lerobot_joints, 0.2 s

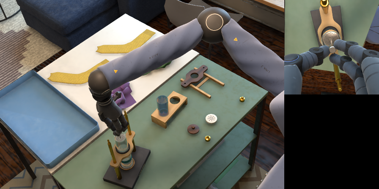R joints 119 -11 -115 77 -71 37 -23, 722 267 304, -4 -6 -100, -95 -32 5, 2, tips 0 -14 177, 15 14 179, -15 6 176. Torso joints 683. Camera -234 614 1576, 60 -31 -73, -56 -82 -11
{"j1.pos": 119.4, "j2.pos": -10.8, "j3.pos": -114.6, "j4.pos": 76.9, "j5.pos": -71.1, "j6.pos": 37.1, "j7.pos": -22.9, "grip.pos": 1, "thumb_x.pos": 0.0, "thumb_y.pos": -14.2, "thumb_z.pos": 176.7, "index_x.pos": 15.2, "index_y.pos": 13.8, "index_z.pos": 178.9, "middle_x.pos": -15.2, "middle_y.pos": 6.2, "middle_z.pos": 176.3, "t1.pos": 683.4}

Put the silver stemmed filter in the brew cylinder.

{"j1.pos": 118.9, "j2.pos": -10.7, "j3.pos": -114.6, "j4.pos": 77.1, "j5.pos": -70.8, "j6.pos": 36.6, "j7.pos": -22.6, "grip.pos": 0, "thumb_x.pos": 0.0, "thumb_y.pos": -9.2, "thumb_z.pos": 175.0, "index_x.pos": 15.2, "index_y.pos": 5.5, "index_z.pos": 175.7, "middle_x.pos": -15.2, "middle_y.pos": 6.1, "middle_z.pos": 176.3, "t1.pos": 683.4}
